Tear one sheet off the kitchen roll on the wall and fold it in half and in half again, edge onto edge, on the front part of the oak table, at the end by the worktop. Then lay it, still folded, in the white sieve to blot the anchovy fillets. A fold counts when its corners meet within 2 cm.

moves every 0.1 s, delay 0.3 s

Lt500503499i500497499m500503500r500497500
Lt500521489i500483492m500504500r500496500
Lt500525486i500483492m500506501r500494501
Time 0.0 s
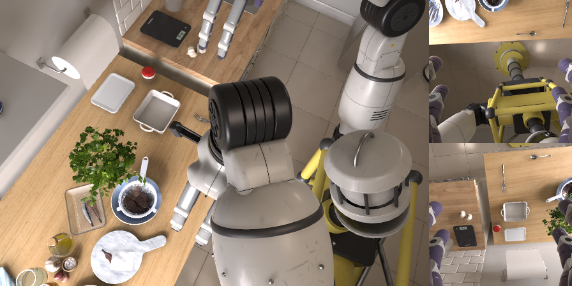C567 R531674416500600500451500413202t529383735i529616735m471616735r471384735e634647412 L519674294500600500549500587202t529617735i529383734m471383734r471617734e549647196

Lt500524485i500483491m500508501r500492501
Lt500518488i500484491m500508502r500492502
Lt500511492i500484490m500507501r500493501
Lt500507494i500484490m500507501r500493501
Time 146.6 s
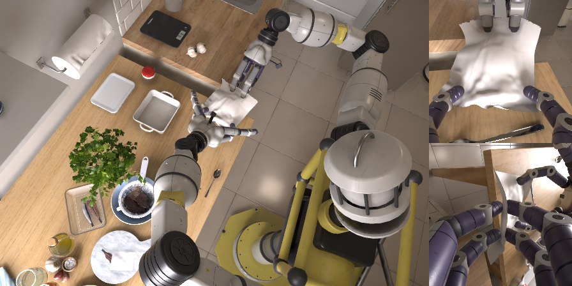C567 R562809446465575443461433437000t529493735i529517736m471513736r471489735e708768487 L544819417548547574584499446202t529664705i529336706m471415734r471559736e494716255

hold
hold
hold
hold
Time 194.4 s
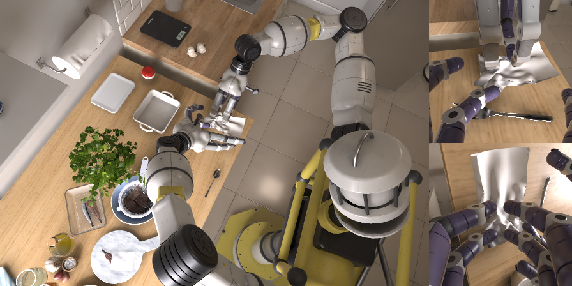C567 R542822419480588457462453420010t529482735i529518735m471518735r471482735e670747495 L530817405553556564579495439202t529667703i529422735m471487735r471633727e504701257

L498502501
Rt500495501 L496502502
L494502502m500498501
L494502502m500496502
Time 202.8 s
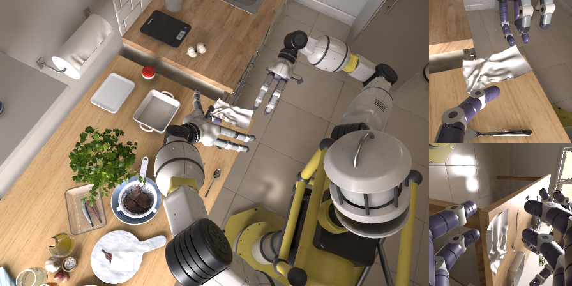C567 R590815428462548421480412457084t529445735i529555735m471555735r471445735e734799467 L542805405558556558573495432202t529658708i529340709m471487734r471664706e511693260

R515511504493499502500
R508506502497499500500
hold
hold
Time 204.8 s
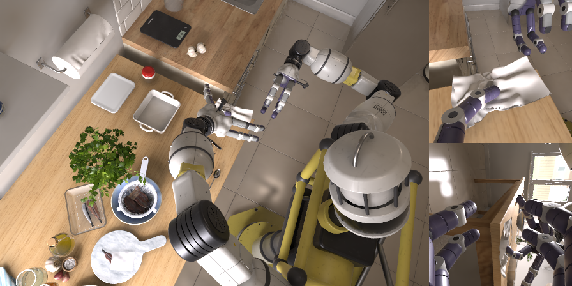C567 R604824432458524413489403478084t529445735i529555735m471555735r471445735e744812453 L555819423556556561576495435202t529658708i529336706m471487734r471664706e512706273

L515503486499502500500m500502501
L516503486499502500500m500504500e503493497
L517504485499502499500m500506498e503494498
L517504486499503499500m500508497e501496498
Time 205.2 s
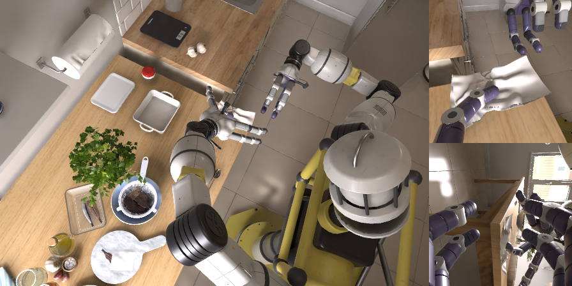C567 R604824432458524413490403478084t529445735i529555735m471555735r471445735e744812453 L559818419556556561576496435202t529658708i529336706m471485735r471664706e510705271

L516503486m500507497
L516503486499502499500
L516502485499502499500m500499499
L515502486499503499500m500494501
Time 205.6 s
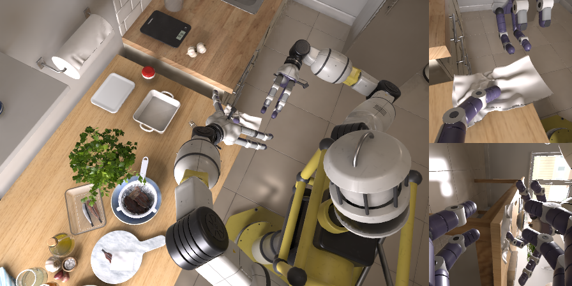C567 R604824432458524413489403478084t529445735i529555735m471555735r471445735e744812453 L566819413557556560574496433202t529658708i529336706m471490734r471664706e510702268

L515502486m500489503
L513502488m500488504
L511502490499502500500m500493504
Lm500501502
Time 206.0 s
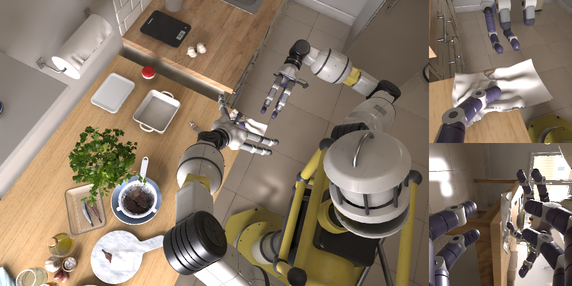C567 R604824432458524413490403478084t529445735i529555735m471555735r471445735e744812453 L572819408559555559573496431202t529658708i529336706m471488733r471664706e509701266

L504504498m500508500
Lm500510499
hold
hold
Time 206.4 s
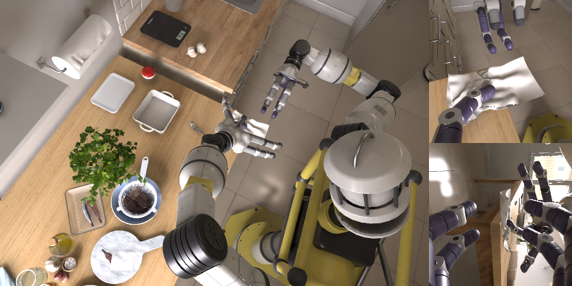C567 R604824432458524413490403478084t529445735i529555735m471555735r471445735e744812453 L575818405559556558572497431202t529658708i529336706m471478737r471664706e509699264

hold
hold
hold
R496504493497501502500t500505500i500495500m500495500r500505500
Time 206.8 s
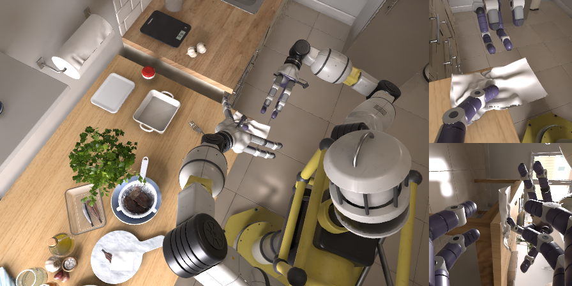C567 R604824432458524413489403478084t529445735i529555735m471555735r471445735e744812453 L575818405559556558571496430202t529658708i529336706m471485737r471664706e509699264

R493508486493501504500
R491511480491502505500t500505500i500495500m500495500r500505500
R489511479491502504500t500505500i500495500m500494500r500505500e501520486
R489508477493502504500t500505500i500494500m500494500r500505500e500518487 L502504499m500503499
R487506476495502503500t500505500i500494500m500494500r500505500e501513490 Lm500504499
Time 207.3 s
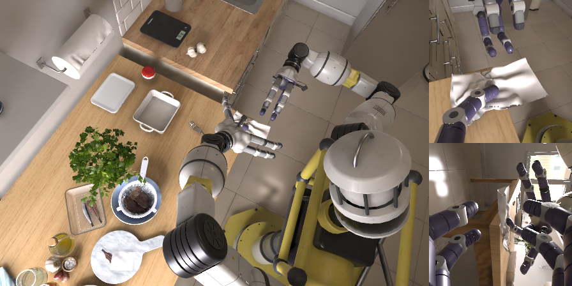C567 R602825429457519412492402483077t529449735i529552735m471552735r471449735e744814452 L575818405560556558571496430202t529658708i529336706m471485737r471664706e509699264

R487503475t500505500i500494500m500494500r500505500e500508494
R488501476499501500500t500505500i500494500m500494500r500505500
R490501480t500505500i500494500m500494500r500505500
R492501485t500505500i500494500m500494500r500505500 L501504499499500499500m500504499
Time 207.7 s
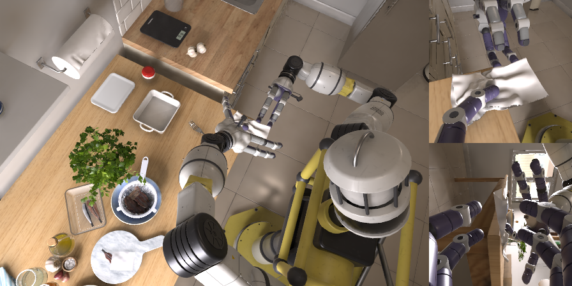C567 R598828420455507411497400493066t529454735i529546735m471546735r471454735e744821448 L575818405559556558571496430202t529658708i529336706m471486736r471664706e509699264

R495500492t500505500i500494500m500494500r500505500
R498500497t500505500i500494500m500494500r500505500
Rt500505500i500494500m500494500r500505500
Rt500505500i500494500m500494500r500505500
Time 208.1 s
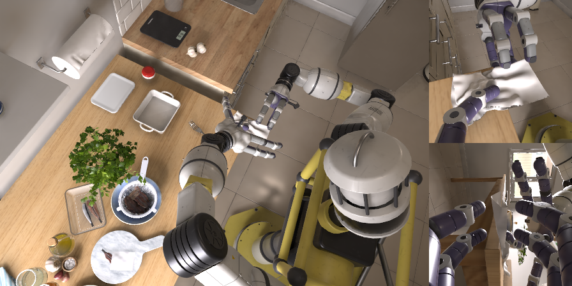C567 R593829410454505411497400496050t529462735i529538735m471538735r471461735e743823447 L576818405560556558571496430202t529658708i529336706m471487736r471664706e509699264

Rt500505500i500494500m500494500r500505500
Rt500505500i500494500m500494500r500505500
Rt500505500i500494500m500494500r500505500
Rt500505500i500494500m500494500r500505500
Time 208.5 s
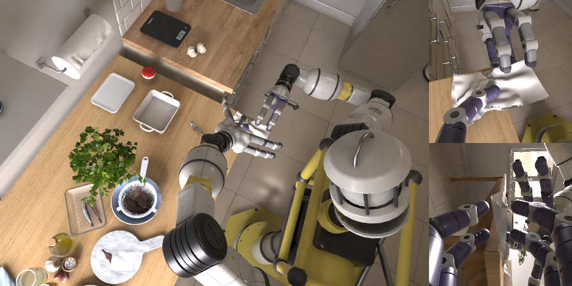C567 R592829409454506411497400495036t529469735i529530735m471530735r471467735e743823447 L576818405560556558571496430202t529658708i529336706m471488736r471664706e509699264

Rt500505500i500494500m500494500r500505500
Rt500505500i500494500m500494500r500505500
Rt500505500i500494500m500494500r500505500
Rt500505500i500494500m500494500r500505500
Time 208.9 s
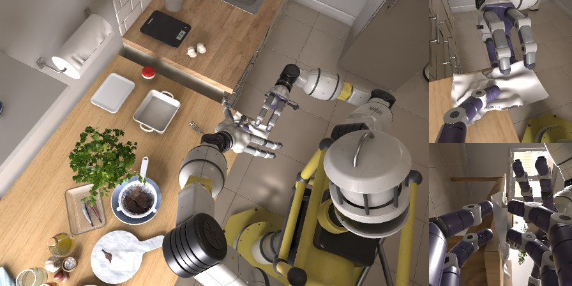C567 R592829409454506412497400495022t529475735i529523735m471523735r471473735e743823447 L576818405560556558571496430202t529658708i529336706m471488736r471664706e509699264

Rt500505500i500494500m500494500r500505500
Rt500505500i500494500m500494500r500505500
Rt500505500i500494500m500494500r500505500
Rt500505500i500494500m500494500r500505500
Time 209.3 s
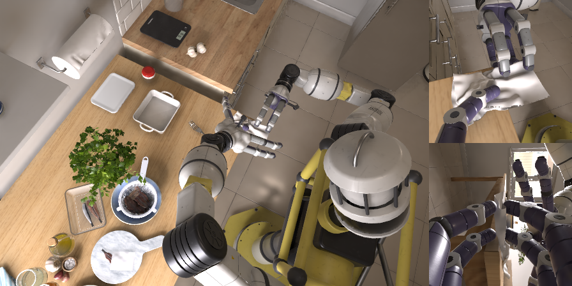C567 R592829409454506412497400495010t529481735i529517735m471516735r471478735e743823447 L576818405560556558571496430202t529658708i529336706m471488736r471664706e509699264

Rt500506500i500493499m500495500r500505500
Rt500502499i500497498m500495499r500507499
Rr500508499
Rt500508497i500490496m500491496r500508497
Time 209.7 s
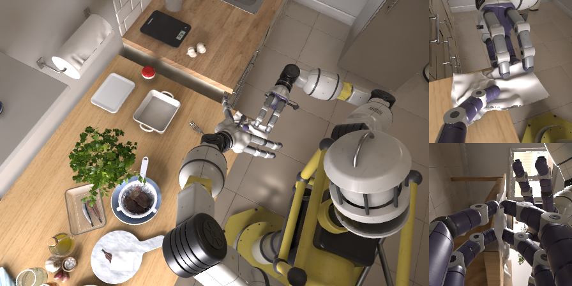C567 R592829409454506412497400495000t529486736i529511736m471509736r471484735e743823447 L576818405560556558571496430202t529658708i529336706m471488736r471664706e509699264

Rt500513495i500482493m500483492r500515493
Rt500518493i500475489m500476488r500522489
Rt500518492i500473488m500474488r500524489
Rm500475488
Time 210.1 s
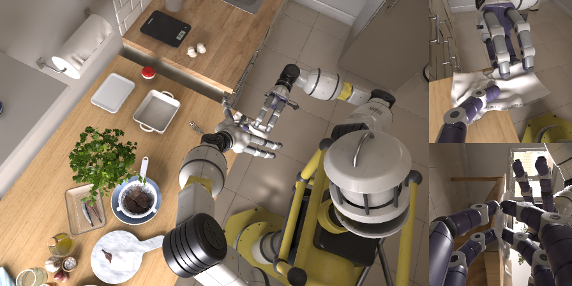C567 R592829409454506412497400495000t529487736i529512736m471510737r471485737e743823447 L576818405560556558571496430202t529658708i529336706m471488736r471664706e509699264

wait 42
R500498500498500498500
R500496500496500495500
R499495501495500492500
R498494501494500489500
R498492501492500487500
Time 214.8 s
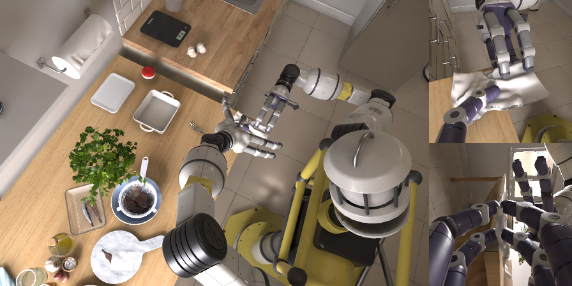C567 R592829409454505411496400496000t529487736i529512736m471509736r471485736e743822447 L576818405560556558571496430202t529658708i529336706m471488736r471664706e509699264

R498491501491500485500
R497491502490500484500e498483513 Lm500504499
R496491502490500484500
R496491502490500485500 Lm500504499
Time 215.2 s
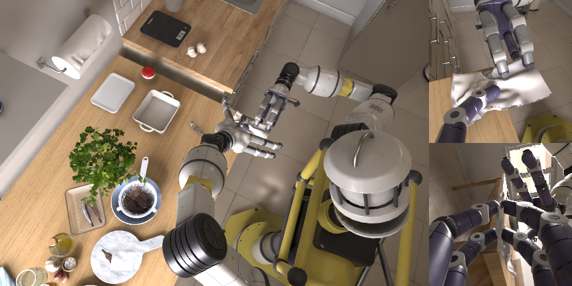C567 R592826409455505411480402505000t529487736i529512736m471509736r471485736e743816452 L576818405560556558571496430202t529658708i529336706m471488736r471664706e509699264

R496492503490501485500
R495493503490501484500
R495493503490500484500
R494494503490500484500 Lm500503500
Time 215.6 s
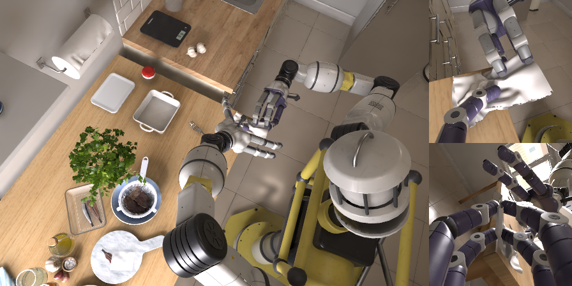C567 R590822410456503410456412518000t529487736i529512736m471509736r471485736e742808458 L576818405560556558571496430202t529658708i529336706m471489736r471664706e509699264

R494495503491500484500e494488510
R494494503490501484500e494487509
R494495503490501485500e495486509
R494496503490501485500e495488508
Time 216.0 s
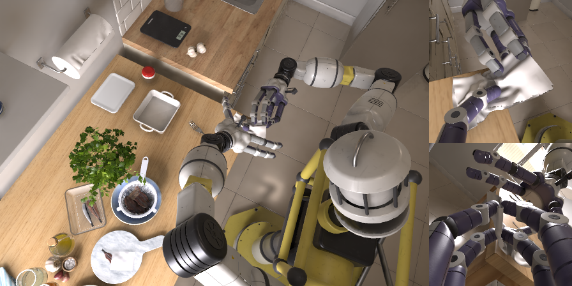C567 R588819411456502410436429530000t529487736i529512736m471509736r471485736e740799463 L576818405560556558571496430202t529658708i529336706m471490736r471664706e509699264

R494496503491501484500e493489508
R494497504491500484500e495495506
R494498504490501484500e494503503
R494498504490501484500e496506501
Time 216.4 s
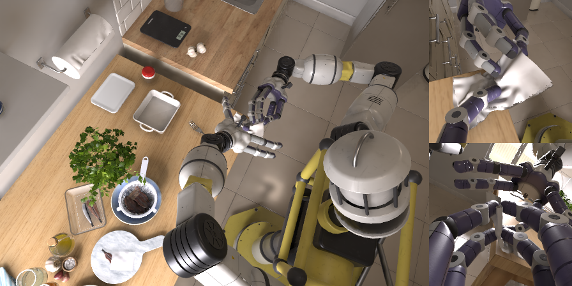C567 R585816412455501411421452539000t529487736i529512736m471509736r471485736e737793467 L575818405560556558571496430202t529658708i529336706m471490736r471664706e509699264

R494498503491501485500e496505501
R494499503491501484500e496505501
R494500503491501484500e497505501
R494500504492501486500e497505501
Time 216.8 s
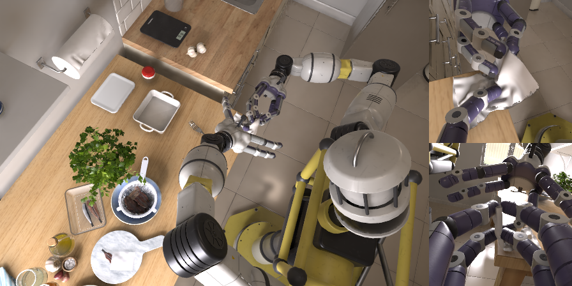C567 R583815414455500411413480544000t529487736i529512736m471509736r471485736e735793469 L576818405560556558572496430202t529658708i529336706m471491736r471664706e509699264

R495500503492501487500e497503501
R496500502494501490500e497502501
R498501501496501493500e499501500
R499501501
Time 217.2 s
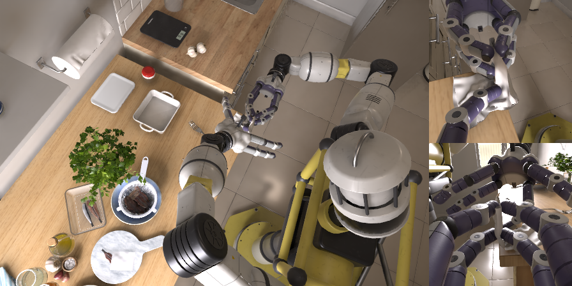C567 R580815415454500411411507545000t529487736i529512736m471509736r471485736e733794470 L576818405560556558572496430202t529658708i529336706m471491736r471664706e509699264

hold
hold
R500500500500500500500
hold
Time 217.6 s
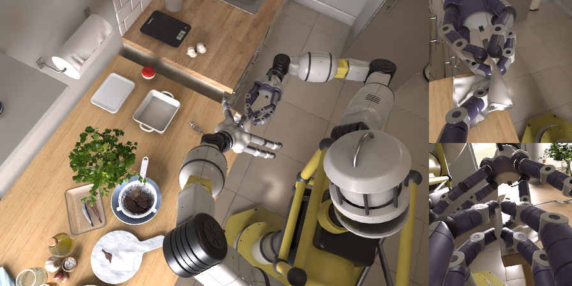C567 R579815416454500411413521545000t528487736i529512736m471509736r471485736e732794471 L576818405560556558571496430202t529658708i529336706m471491736r471664706e509699264

hold
hold
hold
hold
R500500500500500499500
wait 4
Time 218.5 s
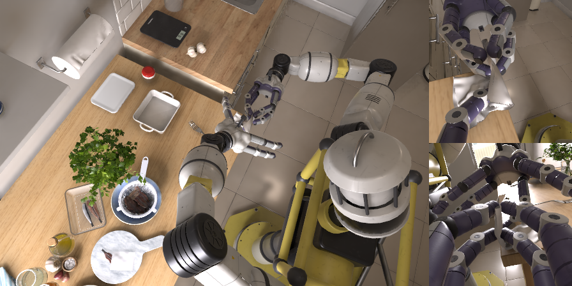C567 R579815416454500411413521545000t528487736i529512736m471509736r471485736e732794471 L576818405560556558571496430202t529658708i529336706m471491736r471664706e509699264

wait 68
L501501500
L500499500
L498495500
L493491499
R500500500499500499500 L486488496
R499500501498500496500e500501500 L481487493
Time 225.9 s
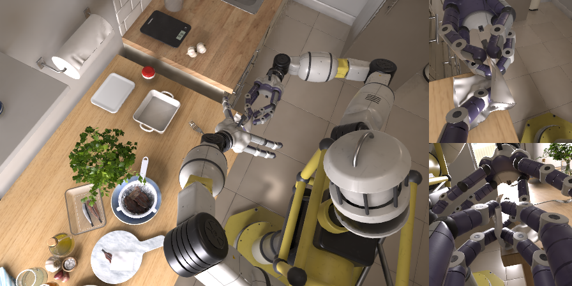C567 R579815416454500411413521545000t529487736i529512736m471509736r471485736e732794471 L576818405560556557571495430202t529658708i529336706m471492736r471664706e510699264

R498499502497501493500 L475486488
R497499502495501491500e502501499 L471487484
R497499501494502488500 L470488480
R496499502493502487500e501498500 L471490481
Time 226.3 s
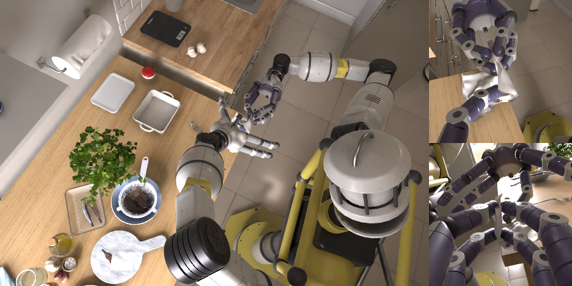C567 R578815416453500412414525545000t528487736i529512736m471509736r471485736e732794471 L569813402560556557572495430202t529658708i529336706m471492736r471664706e510695261

R496499502493502485500e501497500 L475492483
R496499503492503484500e502494500 L480495486
R496499503492503484500e502491501 L489498492
R496500502493503484500e500491502
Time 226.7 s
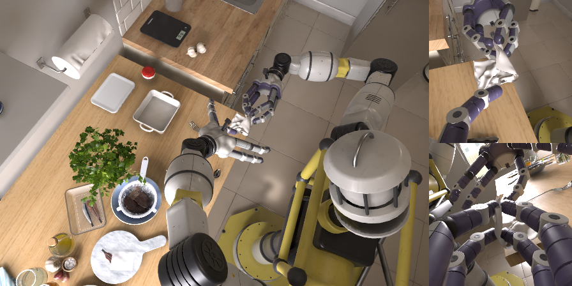C567 R577815417451501413422545544000t528487736i529512736m471509736r471485736e732793471 L557808394560556558572495431202t529658708i529336706m471492736r471664706e508691251

R496500503493502483500e498489504 L500501501
R497501502493502483500
R497502502493503484500
R497503502493503484500
